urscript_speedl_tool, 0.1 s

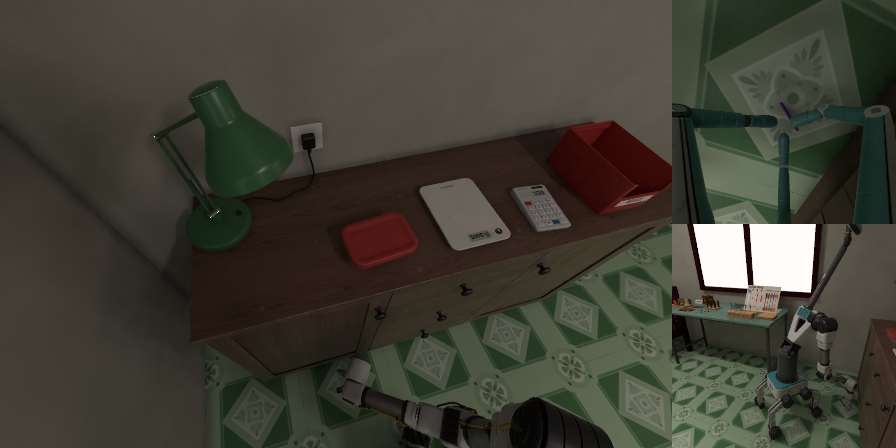R 84 1428 167, 1 100 0, -11 1 99, 20, tips 0 -17 168, 14 8 168, -14 8 168. Base. Head -63 54. Camera 1441, 0 82 58, 100 0 0

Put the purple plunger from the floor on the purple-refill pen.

speedl(in_tool([0.004, 0.012, 0.086, 0.00, 0.00, 0.00]), a=5)
rq_move(225)
set_thumb([0.000, 0.000, 0.000])
set_index([0.000, 0.000, 0.000])
set_middle([0.000, 0.000, 0.000])
set_base([0.000, 0.000, 0.00])
set_head([0.00, 0.00])
